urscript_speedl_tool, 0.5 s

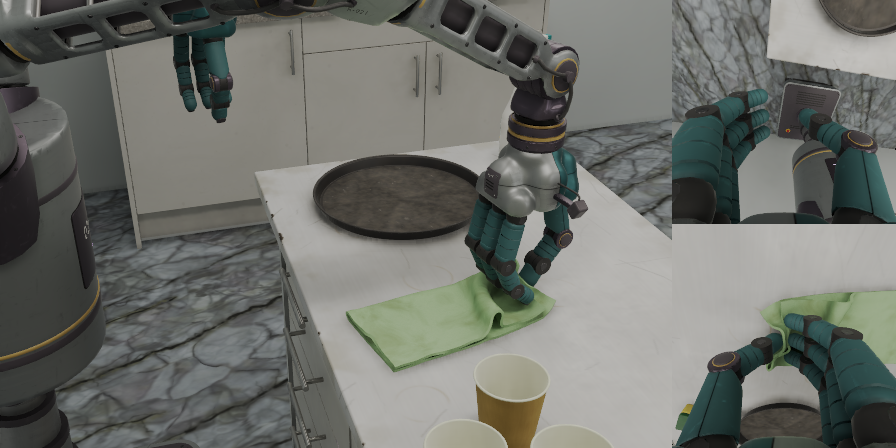R 276 739 1168, -2 100 0, -91 -2 -42, 5, tips 0 -16 230, 37 13 233, 0 18 235, -37 12 233. L -260 590 1607, 0 100 0, 39 0 -92, 52, tips 0 42 232, 37 -39 235, 0 -38 234, -37 -39 235. Camera 783, -1 48 88, 100 3 0

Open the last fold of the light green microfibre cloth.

speedl(in_tool([0.000, -0.006, 0.009, 0.00, 0.00, 0.00]), a=5) # right
rq_move(255) # right
set_thumb([0.000, 0.000, 0.000]) # right
set_index([0.000, 0.000, 0.000]) # right
set_middle([0.000, 0.000, 0.000]) # right
set_ring([0.000, 0.000, 0.000]) # right
speedl(in_tool([0.000, 0.000, 0.000, 0.00, 0.00, 0.00]), a=5) # left
rq_move(190) # left
set_thumb([0.000, 0.000, 0.000]) # left
set_index([0.000, 0.000, 0.000]) # left
set_middle([0.000, 0.000, 0.000]) # left
set_ring([0.000, 0.000, 0.000]) # left
